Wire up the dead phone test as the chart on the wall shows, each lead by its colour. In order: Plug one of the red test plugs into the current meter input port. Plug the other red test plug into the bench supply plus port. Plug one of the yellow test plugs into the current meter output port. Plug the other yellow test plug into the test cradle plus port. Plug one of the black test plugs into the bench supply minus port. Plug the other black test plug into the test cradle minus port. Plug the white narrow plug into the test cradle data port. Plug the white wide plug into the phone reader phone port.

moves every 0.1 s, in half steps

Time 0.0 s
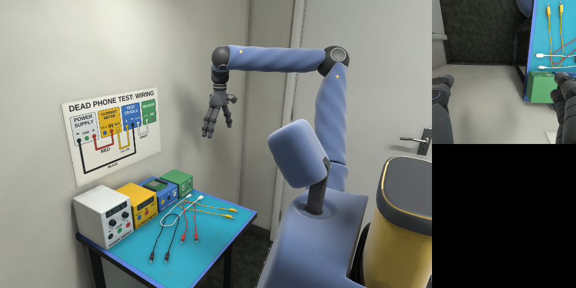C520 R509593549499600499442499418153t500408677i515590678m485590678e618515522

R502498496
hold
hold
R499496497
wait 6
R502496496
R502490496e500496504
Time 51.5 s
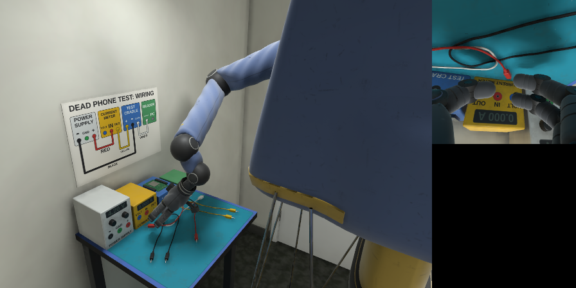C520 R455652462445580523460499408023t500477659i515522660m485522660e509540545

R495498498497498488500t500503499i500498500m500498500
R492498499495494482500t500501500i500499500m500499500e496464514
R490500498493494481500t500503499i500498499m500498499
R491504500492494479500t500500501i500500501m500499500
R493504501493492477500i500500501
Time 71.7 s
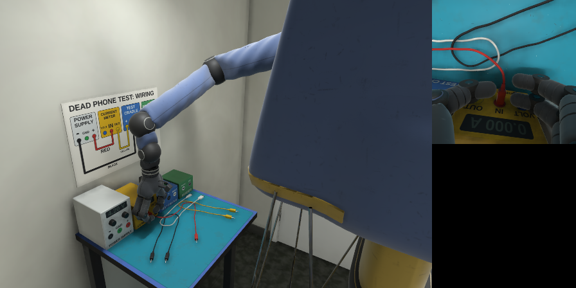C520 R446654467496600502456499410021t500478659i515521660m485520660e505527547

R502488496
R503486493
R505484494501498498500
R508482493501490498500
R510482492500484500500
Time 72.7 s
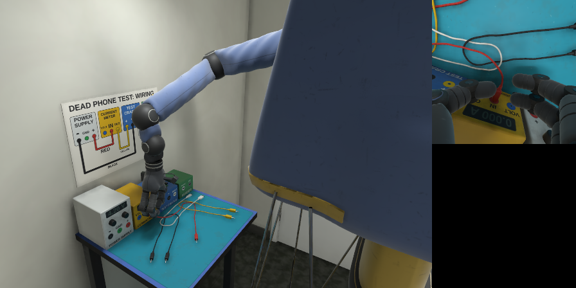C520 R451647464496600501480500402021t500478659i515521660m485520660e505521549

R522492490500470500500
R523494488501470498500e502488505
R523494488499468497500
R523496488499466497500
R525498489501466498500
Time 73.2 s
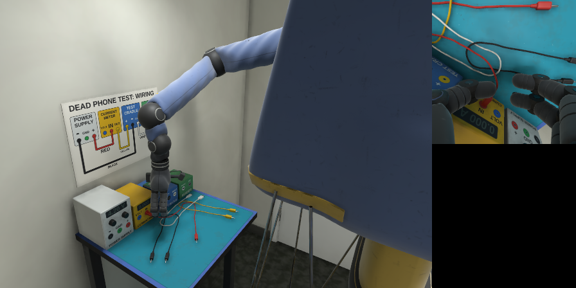C520 R456646462497600500506500400021t500478659i515521660m485520660e505519550

R526498490500464500500
R526500490500464500500
R526500490501464498500e498490504
R527500488501464498500
R528502491501462498500
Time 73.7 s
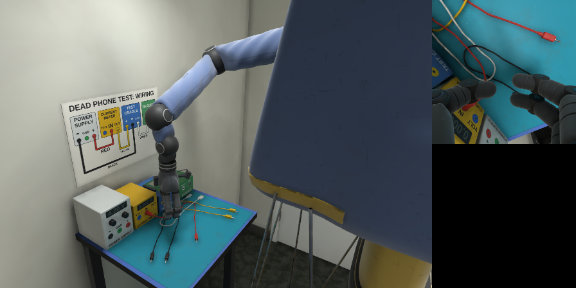C520 R464646460498600499542500409021t500478659i515521660m485520660e505517550

R528502491500462500500
R529504489500462500500
R529504489501462498500
R526504490501462498500e498492499
R524506491501462498500
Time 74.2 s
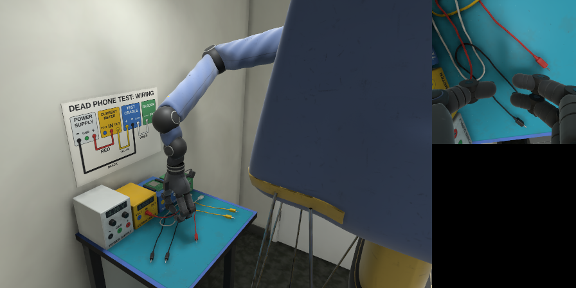C520 R471648458499600499571500430021t500478659i515521660m485520660e505516550

R526506490501464498500
R527508488500464500500
R525508487500464500500
R525508489501464498500
R524506491503464499500
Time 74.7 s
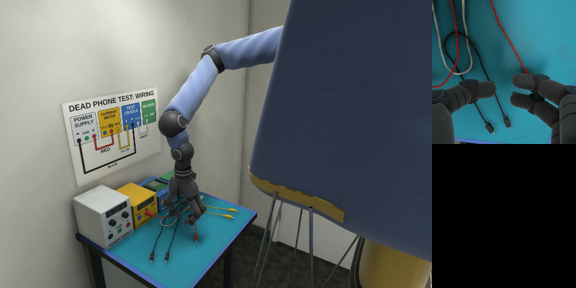C520 R477650456500600499589500455021t500478659i515521660m485520660e504516549

R524506491502464501500e496496498
R525510489500466500500
R523512488500468500500
R521514487500468500500
R517514490501470498500
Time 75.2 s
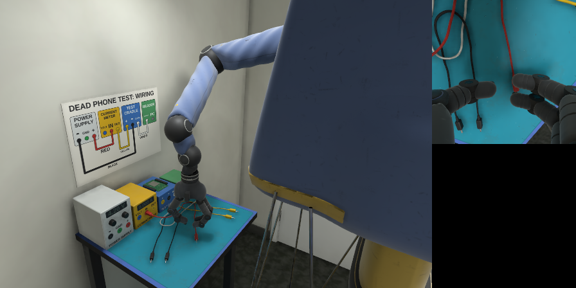C520 R484653453500600499599500489021t500478659i515521660m485520660e502517548

R515516491501472498500
R513516491502472501500
R510516492502474501500
R507514494500476500500e495502496
R504516495500478500500
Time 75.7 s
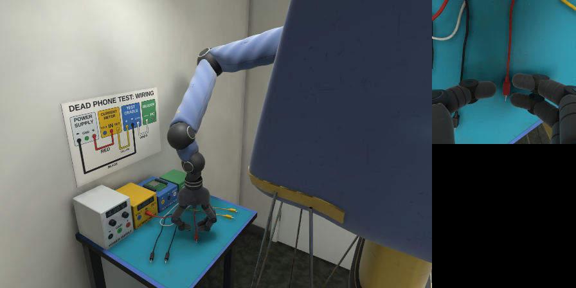C520 R487658452500600500599500514021t500478659i515521660m485520660e500519545

R504516495500480500500
R504514495500488500500
R504514495
R503512497
R503510497
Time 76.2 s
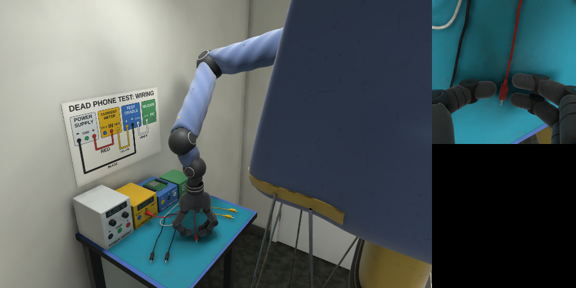C520 R488662451500600500597500523021t500478659i515521660m485520660e500522544

R502508496
R500506496
R500504496
hold
R501500498
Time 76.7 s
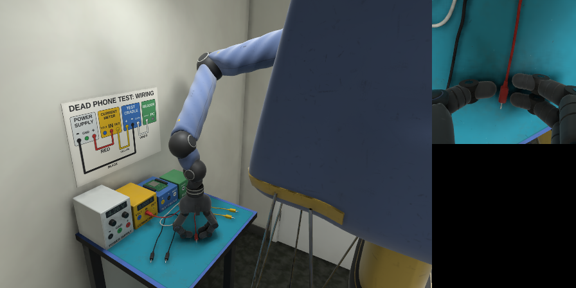C520 R488665451500600500597500523021t500478659i515521660m485520660e500523544

hold
hold
hold
R500498500
Rt500506500i500496500m500496500
R502498501t500507500i500495500m500495500
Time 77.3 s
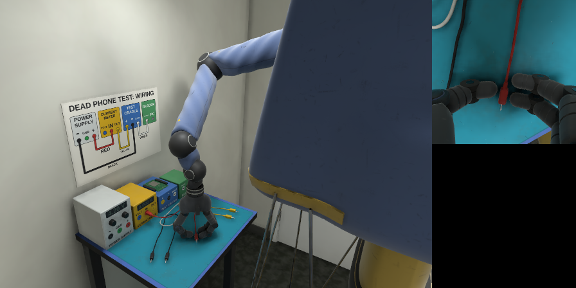C520 R488665452500600500597500523016t500480659i515519660m485519660e500523544

Ri500495500m500495500
Rt500504500i500495500m500495500
Rt500503500i500495500m500495500
Rt500498500i500495500m500499500
Rt500498499i500494499
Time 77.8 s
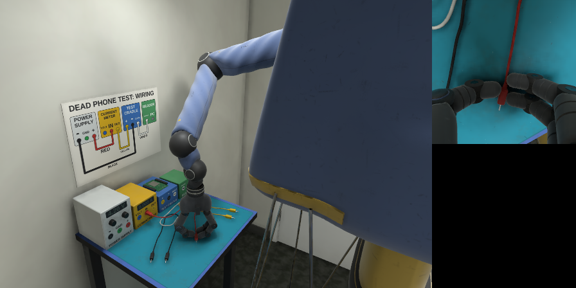C520 R488665452500600500597500523008t500483659i515512661m485514661e501523544

Ri500494499
Ri500494499
Ri500495500
Ri500494500
Rt500502499i500499499m500498499
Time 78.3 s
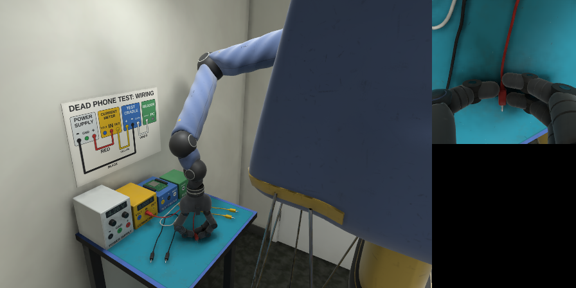C520 R488665452500600500597500523006t500482659i515506661m485515661e501523544

R499494497t500505498i500498498m500496498
R499488497t500506498i500498497m500495498
R499482497
R502480496
R502482496
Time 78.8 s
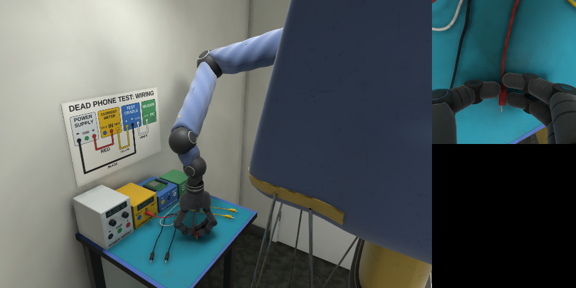C520 R488661452500600500597500523005t500484658i515507660m485514661e500521545

R501484498
R501488498
hold
hold
hold
R499496497501508498500
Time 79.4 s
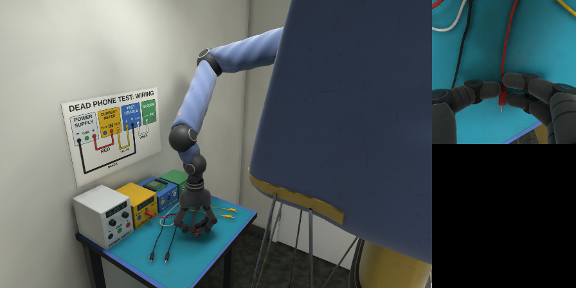C520 R488660452500600500597500523005t500484658i515507660m485514661e500520545

R496494498502516496500
R495492498502522496500
R493492497502524496500
R491490496502524496500e496494498
R488490497502524496500
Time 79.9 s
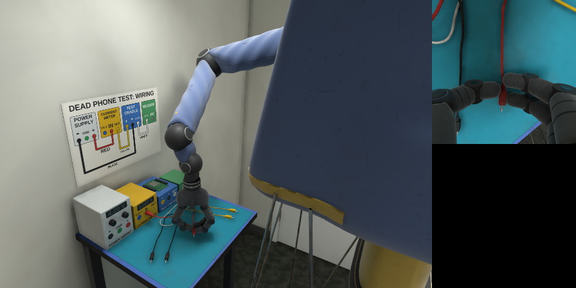C520 R487658452504600501600496504004t500484658i515507660m485514661e499520544

R486490496502526496500
R485490495500528496500
R483488494500530496500
R483488494501530494500
R483490494501532494500
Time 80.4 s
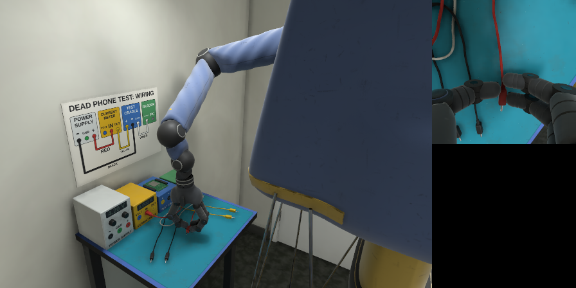C520 R482656451508600499597492478004t500484658i515507660m485514661e499520544

R478490495498532495500
R478490495498532495500
R476490494498534495500e505500504
R475492491498534495500
R474492490498534495500
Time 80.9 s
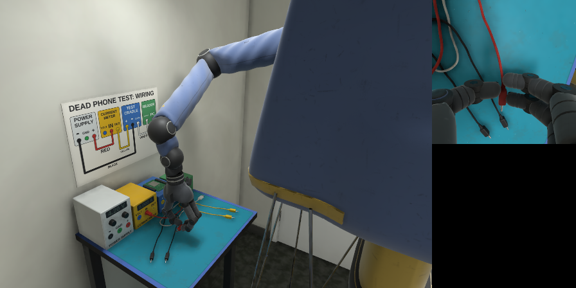C520 R476654450512599494585487449004t500484658i515507660m485514661e500520545

R473492492497536497500
R473492492497536497500
R473492492497536497500
R472492490495536496500
R470494489495536496500
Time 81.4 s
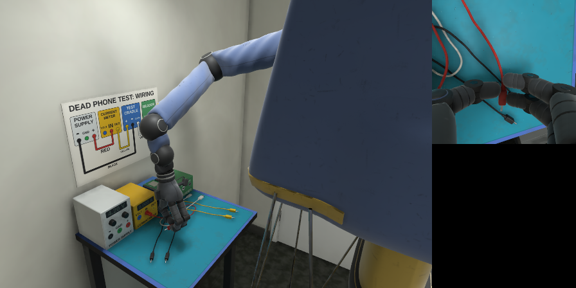C520 R470652448513598488566482427004t500484658i515507660m485514661e503524546

R470496489495536496500
R470498489495536498500e514514508
R468498492495538498500
R470498493495536498500
R471496491494536499500
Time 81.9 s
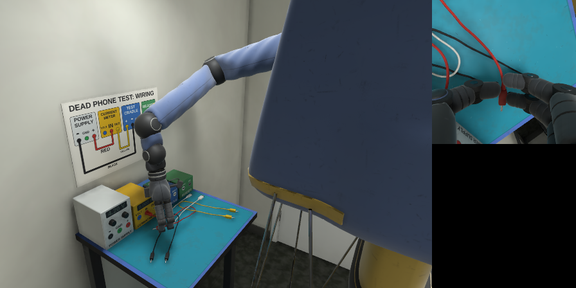C520 R460652446511597478534476409004t500484658i515507660m485514661e506528548

R471498491494536499500
R471498491494534499500
R472498490496534500500
R474500489496534500500
R473502492496534500500
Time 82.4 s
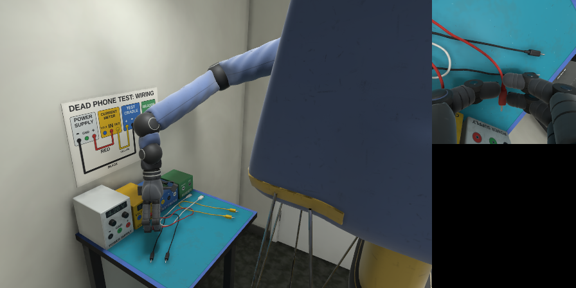C520 R453652444505596472506471404004t500484658i515507660m485514661e511534549

R474502495493532501500e521518507
R475502493493532501500
R476502494495530502500
R476504494495528502500
R477504496495528502500
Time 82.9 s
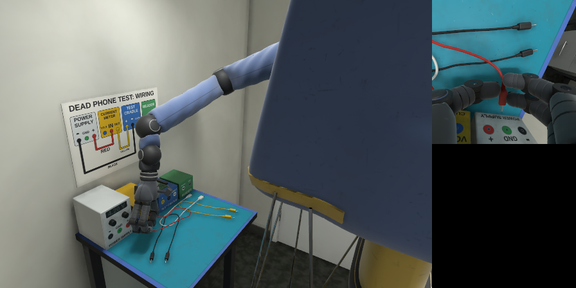C520 R445653443495594466476466409004t500484658i515507660m485514661e515539551

R478504499497528503500
R481502503497526503500
R483502503497524503500
R485504504497522503500
R489504504497520501500
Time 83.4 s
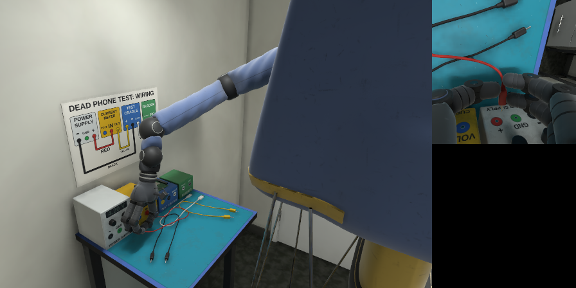C520 R440654443486593465457463418004t500484658i515507660m485514661e521545552

R489504504497516501500
R489500504499508502500
R492498503
R493498501
R494500499
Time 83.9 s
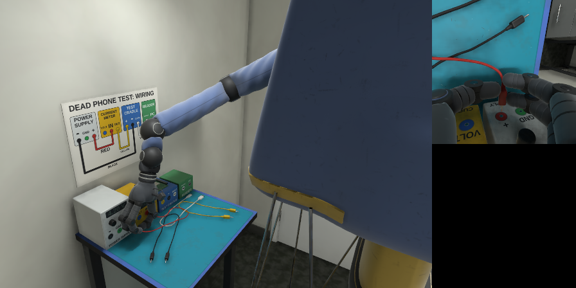C520 R438655445482592465450461422004t500484658i515507660m485514661e522546552

hold
hold
hold
hold
hold
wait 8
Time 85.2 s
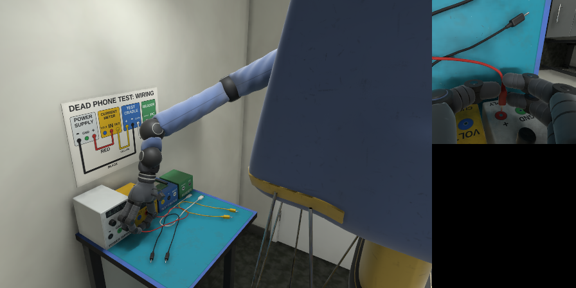C520 R437655445482592465451461422004t500484658i515507660m485514661e522547552

hold
hold
R500496500
R500496500502502501500
R500496500503502503500
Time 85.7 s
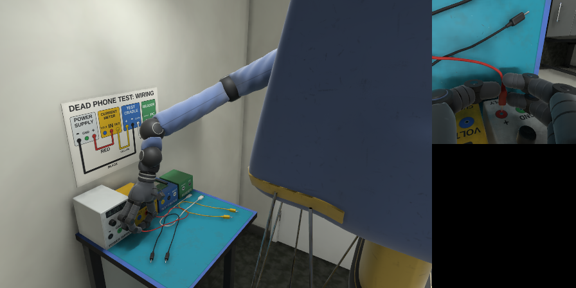C520 R437655446482592466450461422004t500484658i515507660m485514661e522546552

R500498500e501494503
R497498501503500503500
R496496500
hold
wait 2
R499498497
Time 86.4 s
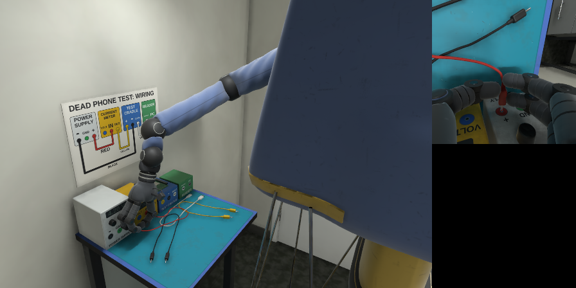C520 R436655446480592467451461422004t500484658i515507660m485514661e522545553

R496498498
R496498500
R496498500
R496498500
R497498501
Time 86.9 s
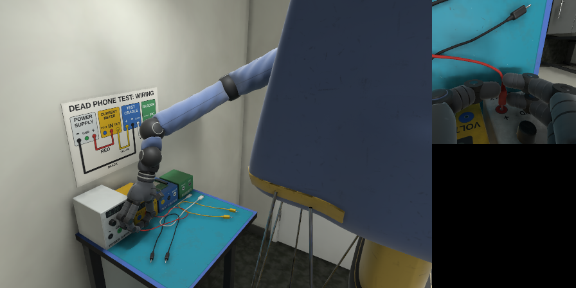C520 R435655447480592467451461422004t500484659i515507660m485514661e522545553

R497498501
R497498501
hold
hold
R496498498t500506497i500495498m500494497
R496498500
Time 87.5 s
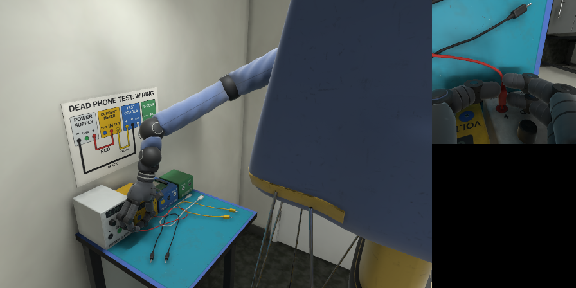C520 R435655447480592467451461422004t500484658i515507660m485514661e522545553

R496498500i500495497
R496496500i500495497
R496496500
R495496502m500494497
R494498504
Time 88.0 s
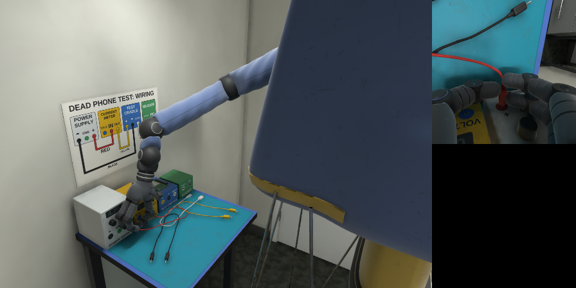C520 R434655448480592467451461422004t500484659i515507660m485514661e521545552

R494498504
R492498503
R489498504
R489496504
hold
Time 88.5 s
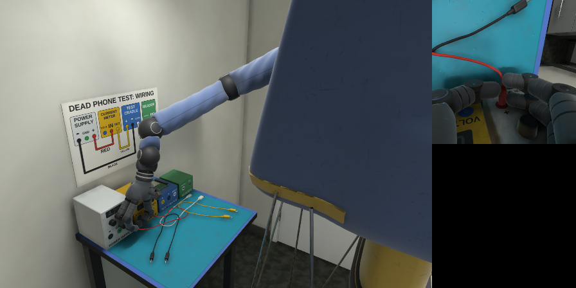C520 R433655448480592467451461422004t500484659i515507660m485513661e521545552

hold
hold
R495496502501500503500
R495498502
R495498502503502503500
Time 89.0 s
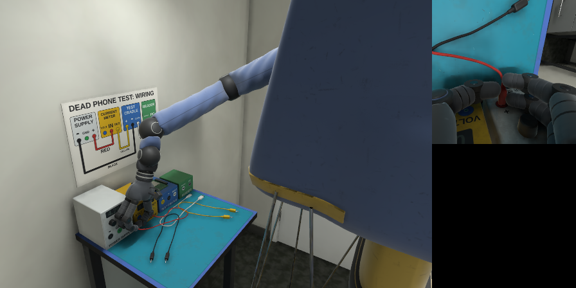C520 R433655448479592467451461422004t500484659i515507660m485513661e522545553

R493498501
R493498501
R492498503503500503500
hold
hold
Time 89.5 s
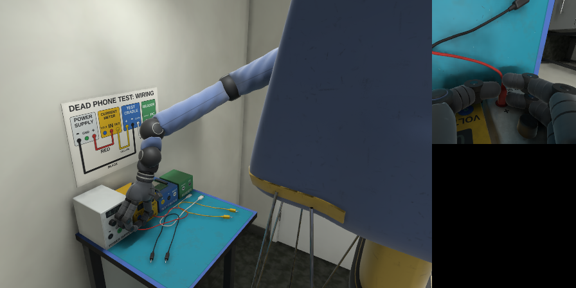C520 R433655448477592469452461421004t500484659i515507660m485513661e522545553

R493498501
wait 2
R497498501i500496498
R501496498t500504498i500497499m500496498
hold
Rt500503499m500497499
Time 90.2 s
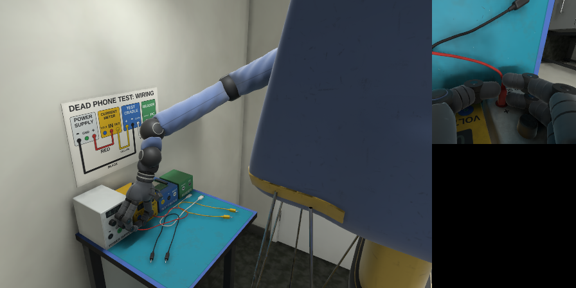C520 R433655448476592469452461421004t500484659i515507660m485513661e522546553

R501496498i500498499
R503498497
Rt500503499
R504500495
R507500494
R508500493m500497498
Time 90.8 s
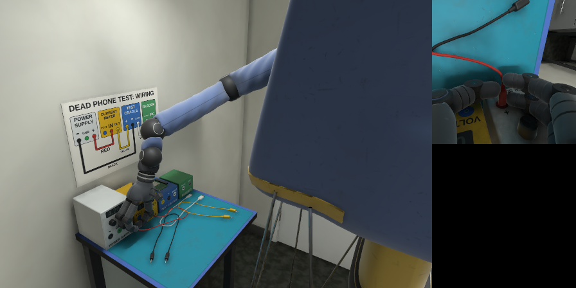C520 R433655448476592469452461421004t500484659i515507660m485514661e522546553

Rt500502499i500498499
hold
hold
Ri500499500m500498499
Rt500500499i500504500m500500499
Rt500498499i500510500m500503499
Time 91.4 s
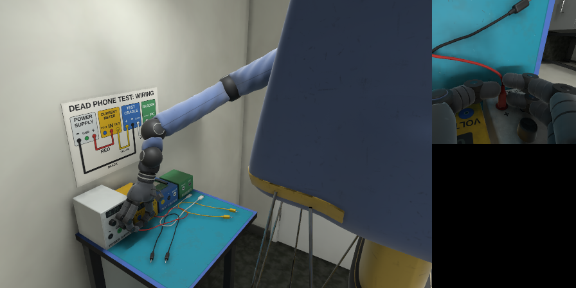C520 R434655448477592469452461421005t500484659i515507660m485514661e522546553

Rt500497500i500511500m500504499
hold
hold
hold
hold
R502498495
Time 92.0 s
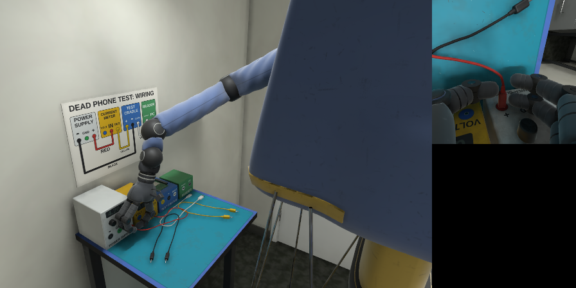C520 R434655448476592469452461421015t500481659i515518660m485518660e522546553

R506496492
R511494490t500497500i500503500m500503500
R516494489
R517488490i500502500m500502500
R519482491e504488511
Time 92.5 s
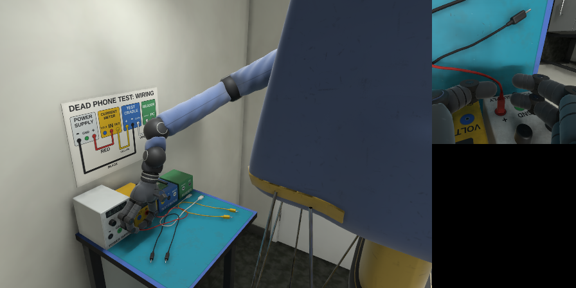C520 R438654446476592469452461421020t500478659i515520660m485520660e523546553

R520476494
R521470498
R515476500
R507486499
R502496496
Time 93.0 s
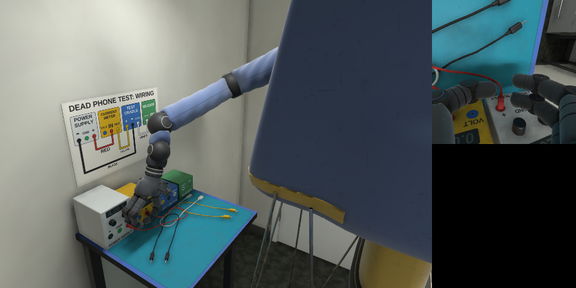C520 R441649446476592469452461421020t500478659i515520660m485520660e525543556

hold
hold
R501496498502490501500
R503494499503482499500
R505494498503480499500
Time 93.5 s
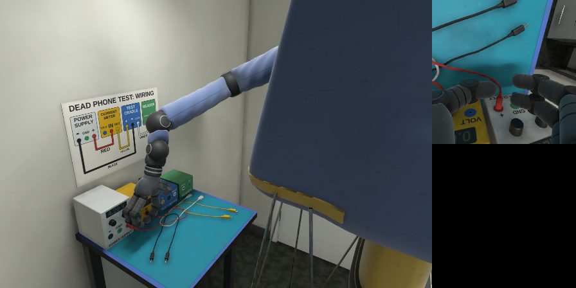C520 R441648446478592469457462418020t500478659i515520660m485520660e524542556

R507494499503478499500
R509494500501476498500
R509492500502476496500
R512490499503476497500
R513488499503474499500e483472499
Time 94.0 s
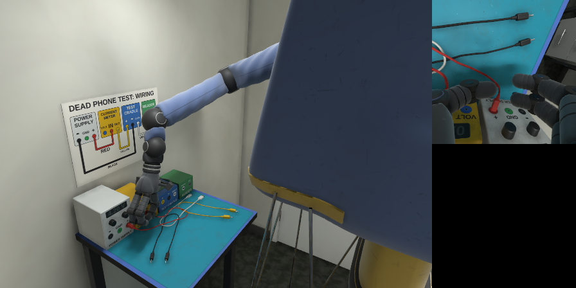C520 R444647446487593467477464409020t500478659i515520660m485520660e520538555

R515490500503472499500
R515488500503472499500
R517488501505470498500
R517488501505470498500
R517490501503470499500
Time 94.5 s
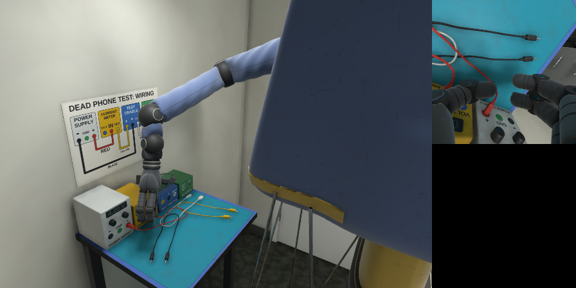C520 R449644447497594467503467405020t500478659i515520660m485520660e516531555

R520490505503468499500
R522490505504468500500
R522490505504468500500
R522492505504466500500
R524492506504466500500e481472494
